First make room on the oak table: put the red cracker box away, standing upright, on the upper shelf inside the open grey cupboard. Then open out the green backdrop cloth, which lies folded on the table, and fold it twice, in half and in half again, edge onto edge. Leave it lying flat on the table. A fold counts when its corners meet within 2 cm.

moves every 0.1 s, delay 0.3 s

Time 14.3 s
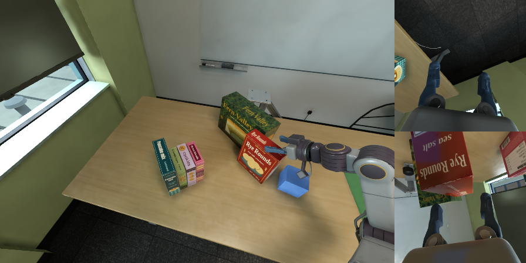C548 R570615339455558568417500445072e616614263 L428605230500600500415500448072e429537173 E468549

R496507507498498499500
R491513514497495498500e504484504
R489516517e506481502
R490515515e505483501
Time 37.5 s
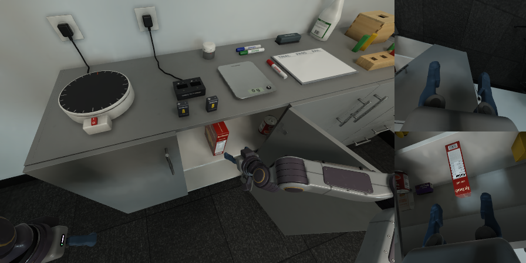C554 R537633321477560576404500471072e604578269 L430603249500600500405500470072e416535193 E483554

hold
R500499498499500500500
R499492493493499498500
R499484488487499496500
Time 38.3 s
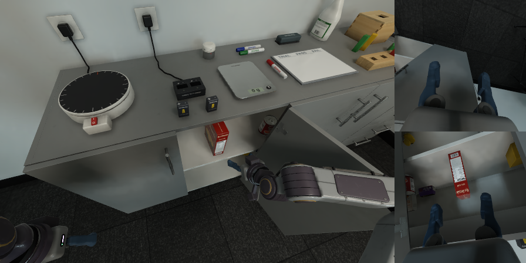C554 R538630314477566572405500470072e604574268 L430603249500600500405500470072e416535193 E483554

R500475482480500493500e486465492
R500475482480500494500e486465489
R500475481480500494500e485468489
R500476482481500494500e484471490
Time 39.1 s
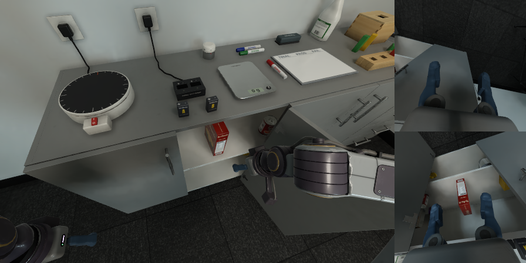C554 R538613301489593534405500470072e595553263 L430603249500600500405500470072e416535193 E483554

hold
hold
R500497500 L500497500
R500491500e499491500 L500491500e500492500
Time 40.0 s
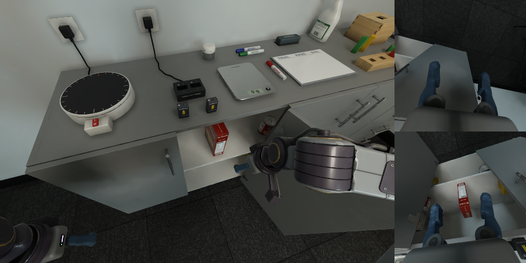C554 R538611300491595528404500470072e593550262 L430603249500600500405500470072e416535193 E483554

R500472500e499473500 L500472500e501473500
R500473500e499473500 L500473500e501473500
R500474500e499474500 L500474500e501474500
R500476500e499475501 L500476500e500475500
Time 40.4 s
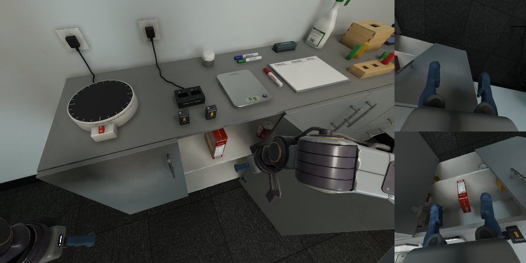C554 R538609300491595528405500470072e593550262 L430602249500600500405500470072e417535193 E483554

R500476500e499475501 L500476500e499475501
R500474500e499474500 L500474500e500474500
R500474500e499474500 L500474500e500474500
R500474500e499474500 L500474500e500474500
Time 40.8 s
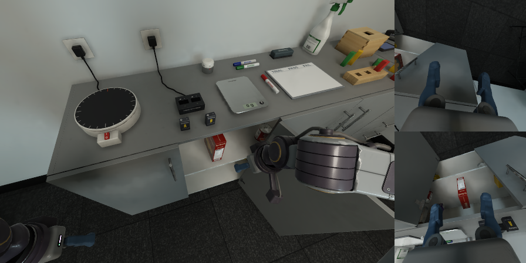C554 R538609300491595528404500470072e593550262 L430602249500600500405500470072e417535193 E483554

R500474500e499474500 L500474500e500474500
R500474500e499474500 L500474500e500474500
R500475500e500475501 L500475500e500475501
R500479500e500476502 L500479500e498476501
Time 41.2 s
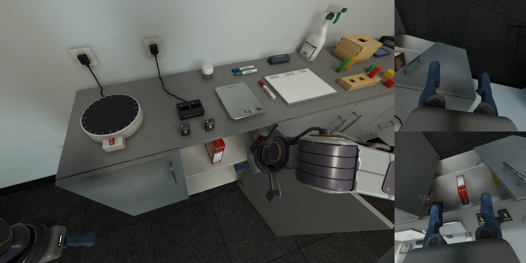C554 R538609300491595528404500470072e593550262 L430602249500600500405500470072e417535193 E483554

R500485500e500481502 L500485500e497481502
hold
hold
hold
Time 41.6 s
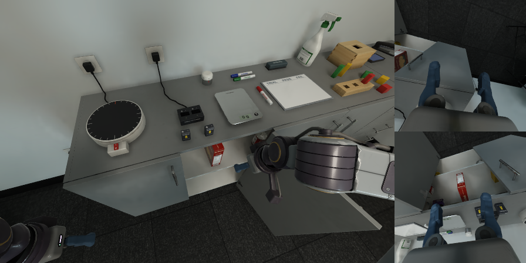C554 R538610300491595528404500470072e593550262 L430602249500600500405500470072e417535193 E483554

hold
hold
E508504
E530515
E555528
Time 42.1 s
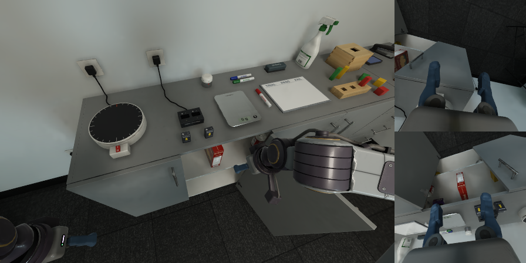C554 R538611300491595528404500470072e593550262 L430603249500600500405500470072e416536193 E483554

E567534
E557529
hold
hold
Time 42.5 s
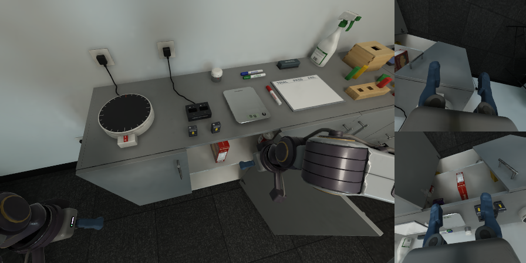C557 R545610296494595529402500480072e596549253 L432603257500600500402500480072e413535202 E489557

hold
hold
hold
hold
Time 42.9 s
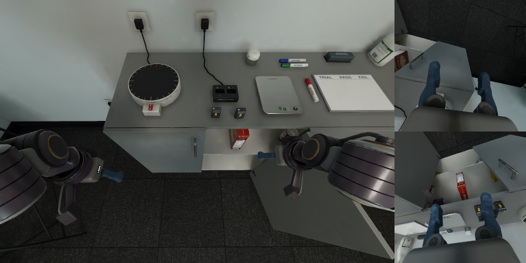C562 R556609288500595530400500499072e598548236 L437601271500600500400500499072e408533221 E500563

hold
B497501502
B490503509
B479505520
B468508530
B458510539
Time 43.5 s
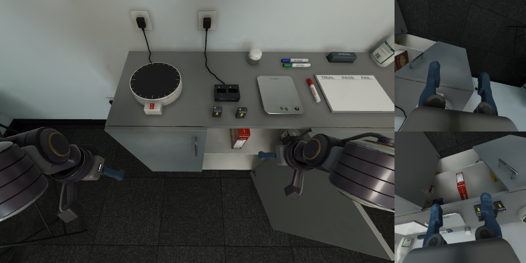C562 R556609288500595530400500500072e598548235 L437601271500600500400500500072e408533222 E500563

B450512546
R500500499 B443513552
B439514556
B436514559
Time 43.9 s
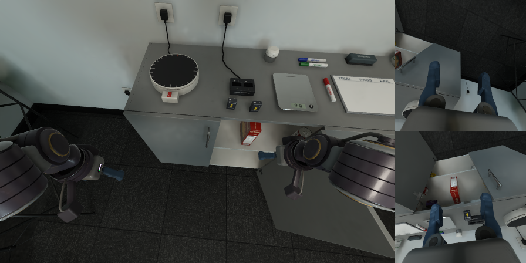C562 R556609288500595530400500500072e599548236 L437601271500600500400500500072e409533226 E500563

B436514560
B437514559
B440513556
B445512551
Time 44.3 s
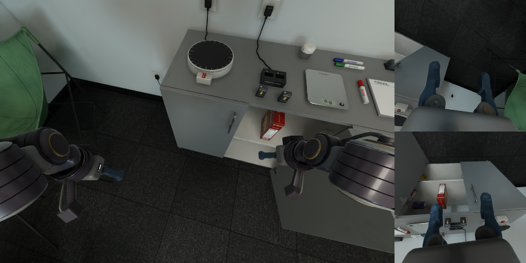C562 R556609288500595530400500500072e600548236 L437601271500600500400500500072e409533227 E500563

L501500501 B452511544
B461510536
B471508528
B482505518
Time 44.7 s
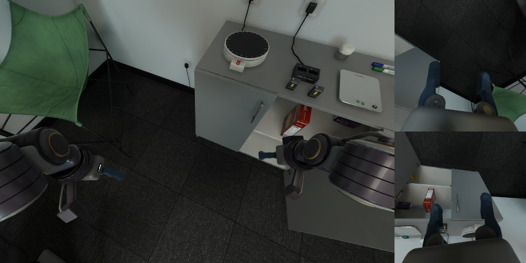C563 R556609287500596530400500500072e599548236 L437601271500600500400500500072e409533226 E500563

B492502508
B495503506
B490510513
B481518523
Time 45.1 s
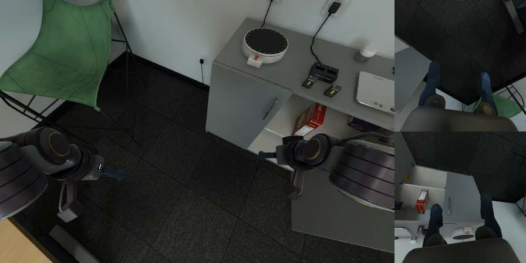C563 R556609287500595530400500500072e598548236 L437601271500600500400500500072e408533222 E500563

B472525534
B465531543
B459536549
B455540554
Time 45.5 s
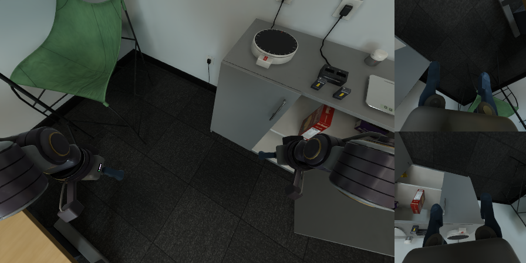C562 R556609288500595530400500500072e599548235 L437601271500600500400500500072e410533224 E500563

B452542558
B451543561
B451543560
B452542558
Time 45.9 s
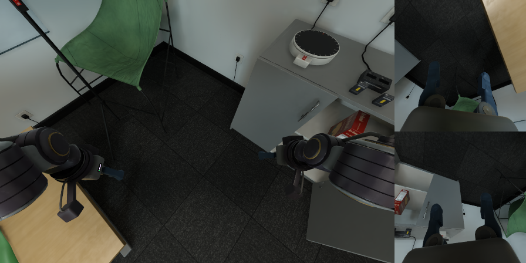C562 R556609288500595530400500500072e601548235 L437601271500600500400500500072e411533226 E500563

B455539554
B461534548
B467529541
B474523533
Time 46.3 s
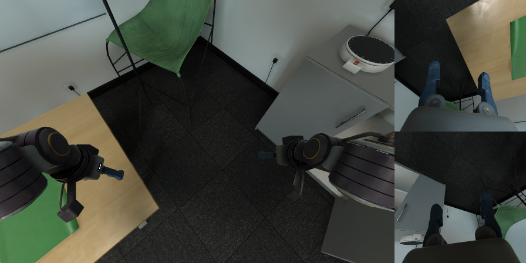C562 R556609288500595530400500500072e601548236 L437601271500600500400500500072e411533226 E500563

B482517523
B490510513
B496505506
B499509509
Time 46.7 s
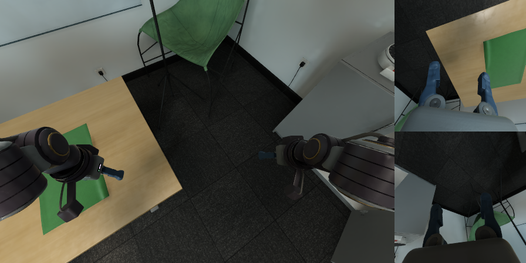C563 R556609287500595530400500500072e599548236 L437601271500600500400500500072e409533223 E500563

B497519518
B494532530
B491542540
B488550548
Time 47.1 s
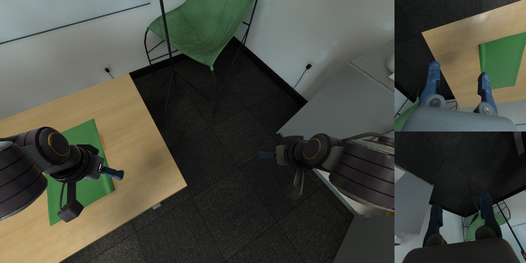C562 R556608288500595530400500500072e598548234 L438601271500600500400500500072e408533222 E500563

B486556554
B481559559
B478561562
B478562562
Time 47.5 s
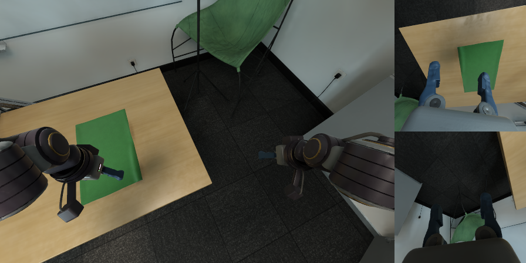C562 R556608288500595530400500500072e601548234 L437601271500600500400500500072e411533224 E500563

B482562560
B486559557
B488554553
B490546546
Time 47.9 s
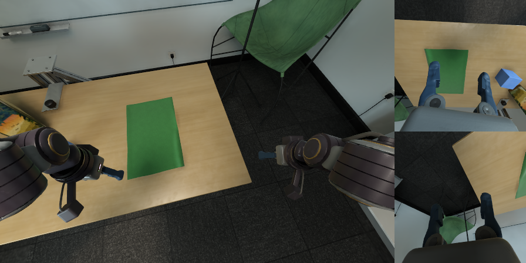C562 R556609288500596530400500500072e602548234 L437601271500600500400500500072e412533224 E500563

B492537537
B494528527
B496517516
hold
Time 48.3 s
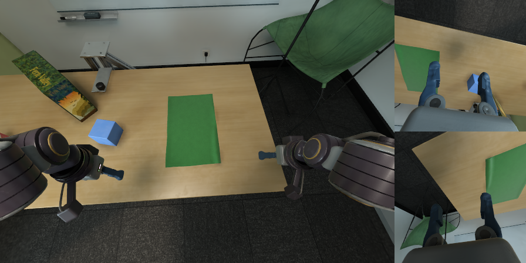C562 R556609288500596530400500500072e600548234 L437601271500600500400500500072e411533223 E500563

hold
hold
hold
hold
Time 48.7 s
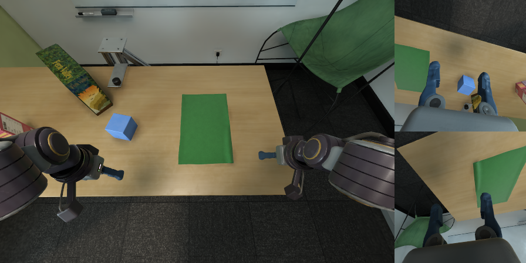C562 R556609288500595530400500500072e598548235 L437601271500600500400500500072e408533222 E500563

hold
hold
hold
R498501500 L501501501500501500494
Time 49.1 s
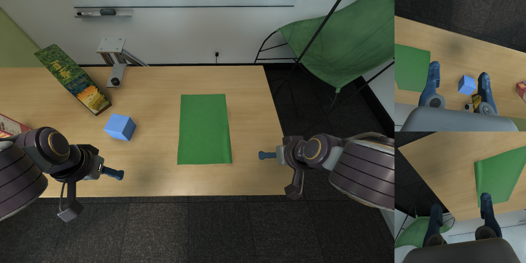C562 R556609288500595530400500500072e598548235 L437601271500600500400500500072e408533222 E500563

R490508502499500500500e490494506 L505509505502507498500e494506508
R480516504497500500495e482491514 L510518510504514496488e488513515
R473522506496500500500 L513524513505519495500e485519520
R470524506496500500493 L514525514505520495486e486520521
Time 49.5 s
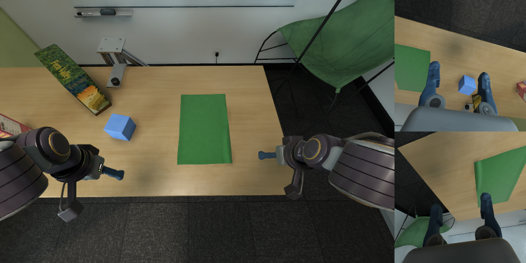C562 R556609288500595530400500500072e598548235 L438601272500600500400500501072e408533222 E500563

R470524506496500500500 L514526514506521494500
R470524506496500501500 L514526514506521494494
R470524506496500501500 L514526514506521494500
R470524506496500501495 L515526514506521494492
